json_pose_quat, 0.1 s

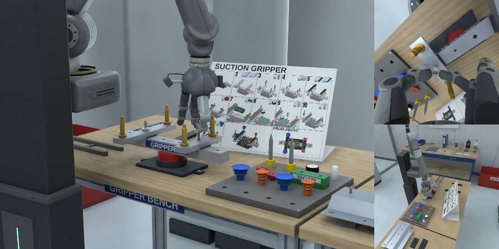R 298 -243 130, -2 2 -100, 70 71 0, 15, tips 0 -23 158, 30 107 171, 0 15 160, -30 100 174. Base. Camera -1139 -1152 555, 81 53 -24, 55 -84 -1
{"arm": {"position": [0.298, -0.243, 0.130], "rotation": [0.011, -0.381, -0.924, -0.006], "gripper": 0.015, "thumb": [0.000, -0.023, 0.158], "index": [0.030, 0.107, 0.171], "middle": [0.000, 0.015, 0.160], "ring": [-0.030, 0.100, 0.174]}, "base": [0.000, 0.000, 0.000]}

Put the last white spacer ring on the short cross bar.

{"arm": {"position": [0.298, -0.243, 0.114], "gripper": 0.000, "thumb": [0.000, -0.019, 0.156], "index": [0.030, 0.111, 0.168], "middle": [0.000, 0.010, 0.158]}}
